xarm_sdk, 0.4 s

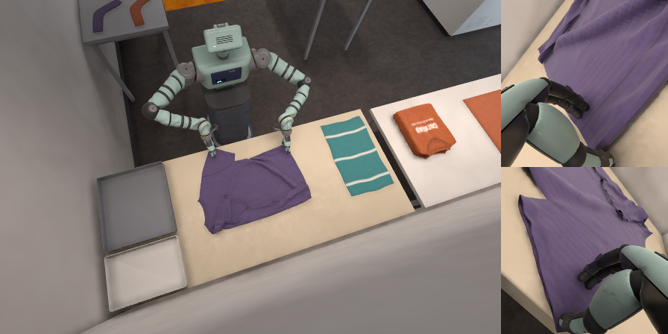R 474 -202 14, 1 0 -100, 100 1 1, 42, tips 13 12 104, 18 67 105, 3 66 105. L 577 253 14, 1 0 -100, -100 0 -1, 55, tips 13 -6 105, 18 -73 105, 3 -73 105. Base. Camera 1124 -188 1430, -32 12 -94, 29 96 3
right.set_servo_cartesian([473.6, -202.2, 13.7, 179.7, -0.1, 90.4])
right.set_gripper_position(442)
right.move_thumb(12.6, 12.0, 104.4)
right.move_index(17.7, 66.5, 105.2)
right.move_middle(3.5, 66.5, 105.4)
left.set_servo_cartesian([576.9, 252.8, 13.5, -179.5, 0.2, -89.9])
left.set_gripper_position(577)
left.move_thumb(12.5, -5.7, 104.5)
left.move_index(17.9, -73.1, 105.4)
left.move_middle(3.5, -72.9, 105.1)
base.move(0.0, 0.0, 0.0)

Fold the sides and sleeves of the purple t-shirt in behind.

right.set_servo_cartesian([473.6, -202.5, 12.4, 179.8, -0.1, 90.4])
right.set_gripper_position(0)
right.move_thumb(14.5, 39.5, 97.9)
right.move_index(16.7, 47.6, 101.2)
right.move_middle(3.5, 55.8, 102.8)
left.set_servo_cartesian([576.9, 252.7, 12.6, -179.8, 0.1, -89.9])
left.set_gripper_position(461)
left.move_thumb(12.6, -11.8, 104.5)
left.move_index(17.9, -68.6, 105.4)
left.move_middle(3.5, -69.3, 105.1)
base.move(0.1, 0.0, 0.0)
